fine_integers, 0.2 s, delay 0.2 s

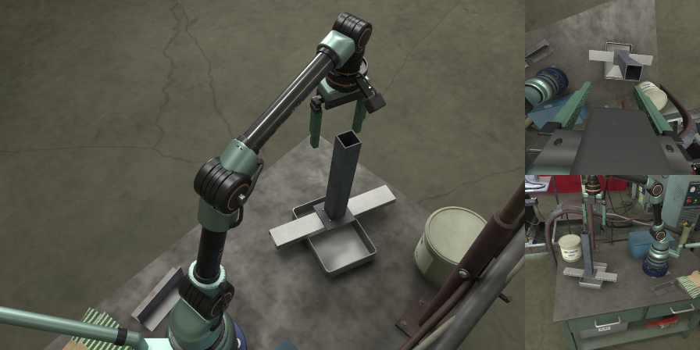R 299 -266 408, 1 -1 -100, 40 -92 1, 80. Camera -307 -140 1093, 60 2 -80, 1 -100 -2
29936,-26556,40832,30665,6450,93,7989

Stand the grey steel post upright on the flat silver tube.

29201,-25920,40973,30706,6461,44,7989
